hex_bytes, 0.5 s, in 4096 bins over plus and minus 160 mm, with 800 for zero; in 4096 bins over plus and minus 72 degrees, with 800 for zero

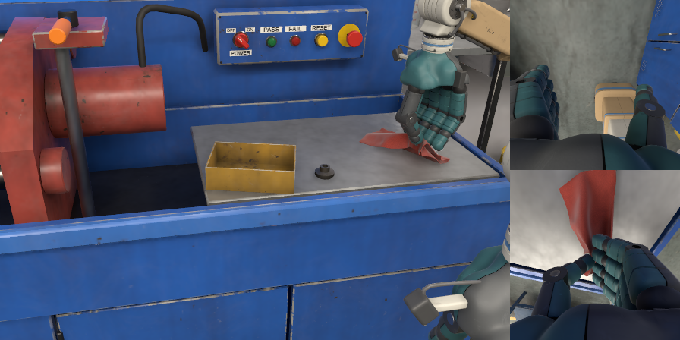R 363 436 1013, 0 100 0, 88 0 47, 0, tips 0 -14 180, 43 5 184, 14 5 184, -14 5 184, -43 5 184. L 244 448 350, 0 100 0, -20 0 98, 156, tips 0 97 180, 43 -93 183, 14 -93 183, -14 -93 183, -43 -93 183. Camera 495, 0 46 89, 100 -1 0

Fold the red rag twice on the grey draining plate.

81B7139757E78027FEFFF8008008008008008008008008008008008008008008008077FF806800800800000800800800800800800800800800800800800800800800
